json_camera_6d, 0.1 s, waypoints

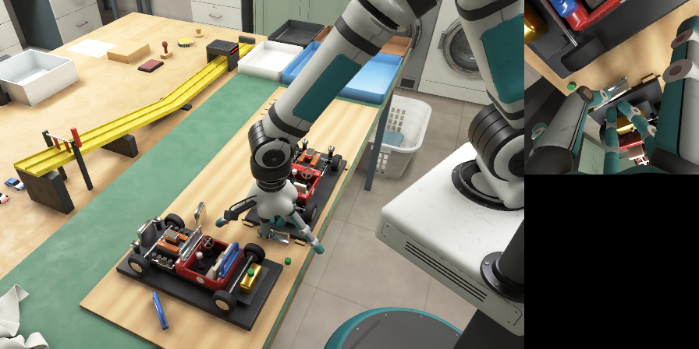R 25 115 900, 4 68 73, 33 -70 63, 18, tips 0 -16 147, 112 -36 130, 10 15 147, -10 14 147, -113 -37 129. Base. Camera 730, 0 -76 -65
{"arm": {"position": [0.025, 0.115, 0.900], "rotation": [-0.944, -0.213, 0.254, 0.328, -0.704, 0.630], "gripper": 0.018, "thumb": [0.000, -0.016, 0.147], "index": [0.112, -0.036, 0.130], "middle": [0.010, 0.015, 0.147], "ring": [-0.010, 0.014, 0.147], "little": [-0.113, -0.037, 0.129]}, "base": [0.000, 0.000, 0.000]}

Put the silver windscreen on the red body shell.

{"arm": {"position": [0.024, 0.122, 0.905], "rotation": [-0.942, -0.214, 0.257, 0.331, -0.701, 0.632], "gripper": 0.009, "thumb": [0.000, -0.010, 0.147], "index": [0.113, -0.036, 0.130], "middle": [0.007, 0.011, 0.147], "ring": [-0.007, 0.010, 0.147], "little": [-0.113, -0.036, 0.129]}, "base": [0.000, 0.000, 0.000]}
